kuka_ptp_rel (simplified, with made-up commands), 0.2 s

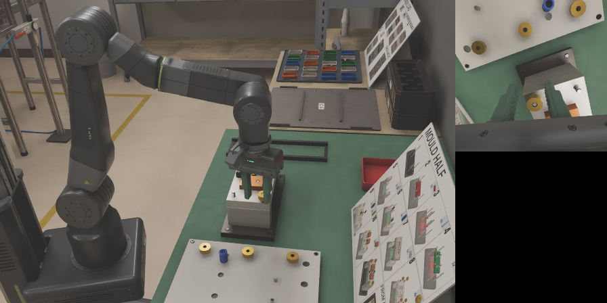R joints 13 21 84 0 75 112, 479 -162 119, 1 0 -100, -82 57 -1, 36. Torso joints 354. Camera 349 -964 742, 7 85 -53, 99 -13 -7

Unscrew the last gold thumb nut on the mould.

PTP_REL {A1 -3.16, A2 0.63, A3 -0.92, A4 -0.20, A5 0.32, A6 26.87}
